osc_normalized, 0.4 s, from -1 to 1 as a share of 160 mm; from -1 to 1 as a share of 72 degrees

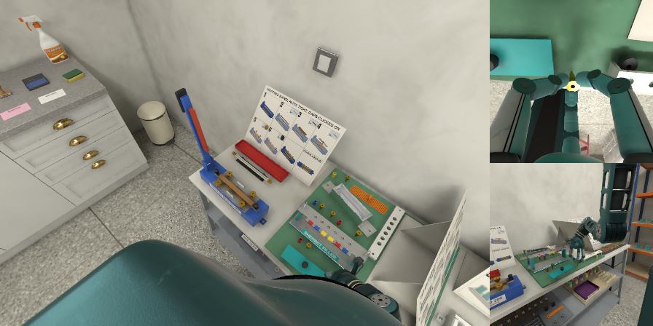R 349 -84 52, 0 0 -100, -40 -91 0, 12, tips 0 -12 152, 13 8 152, -13 8 152. Base. Head 45 53. Camera 82 52 884, 42 42 -80, 71 -70 0

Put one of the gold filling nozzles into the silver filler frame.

[0.023, 0.013, 0.151, 0.000, 0.000, 0.000, 1.00, 0.000, 0.000, 0.000, 0.000, 0.000, 0.000, 0.000, 0.000, 0.000, 0.000, 0.000, 0.000, 0.000, 0.000]
